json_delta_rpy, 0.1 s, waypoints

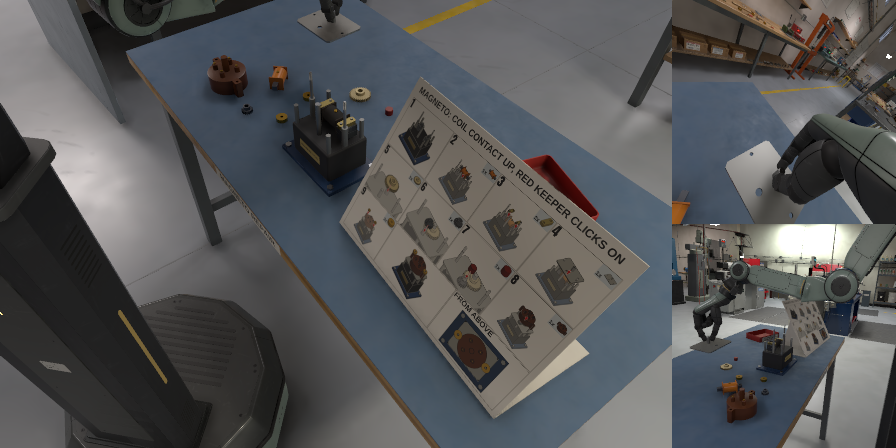R 601 -345 166, -1 3 -100, 94 -34 -1, 0, tips 19 43 148, 22 69 150, 8 54 76, -14 52 68. Base. Camera -461 -545 738, 63 12 -77, 17 -99 -2

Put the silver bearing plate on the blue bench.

{"arm": {"position": {"x": 21.2, "y": 3.7, "z": -16.4}, "rotation": {"roll": -1.4, "pitch": -0.4, "yaw": -0.2}, "thumb": {"thumb_x": 1.1, "thumb_y": 9.8, "thumb_z": -2.8}, "index": {"index_x": 1.5, "index_y": -9.9, "index_z": -3.2}, "middle": {"middle_x": 0.0, "middle_y": -0.9, "middle_z": 0.4}, "ring": {"ring_x": 0.0, "ring_y": 0.1, "ring_z": 0.0}}}
